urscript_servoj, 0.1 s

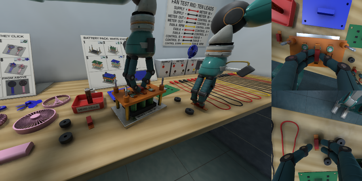R joints 91 78 -82 111 -91 73 116, 455 -278 33, -1 0 -100, -47 88 0, 21, tips 0 -20 145, 12 19 147, -12 18 147. L joints 103 27 -71 87 -95 93 21, 465 -51 92, 1 2 -100, 50 -87 -2, 10, tips 0 14 145, 12 -12 147, -12 -13 146. Torso joints 433. Head -6 25. Camera 195 -10 201, 90 -9 -42, -10 -99 0
servoj([1.5883, 1.3667, -1.4352, 1.9450, -1.5867, 1.2677, 2.0248]) # right
rq_move(212) # right
set_thumb([0.000, -0.020, 0.145]) # right
set_index([0.012, 0.019, 0.147]) # right
set_middle([-0.012, 0.018, 0.147]) # right
servoj([1.8043, 0.4641, -1.2369, 1.5141, -1.6512, 1.6208, 0.3739]) # left
rq_move(235) # left
set_thumb([0.000, 0.014, 0.145]) # left
set_index([0.012, -0.012, 0.147]) # left
set_middle([-0.012, -0.013, 0.146]) # left
set_torso([0.433])
set_head([-0.1037, 0.4360])

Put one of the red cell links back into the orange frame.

servoj([1.5625, 1.3556, -1.4434, 1.9388, -1.6203, 1.2399, 2.0314]) # right
rq_move(232) # right
set_thumb([0.000, -0.015, 0.145]) # right
set_index([0.012, 0.014, 0.147]) # right
set_middle([-0.012, 0.012, 0.147]) # right
servoj([1.8156, 0.4770, -1.2215, 1.5248, -1.6354, 1.6304, 0.3751]) # left
rq_move(226) # left
set_thumb([0.000, 0.017, 0.145]) # left
set_index([0.012, -0.015, 0.147]) # left
set_middle([-0.012, -0.016, 0.146]) # left
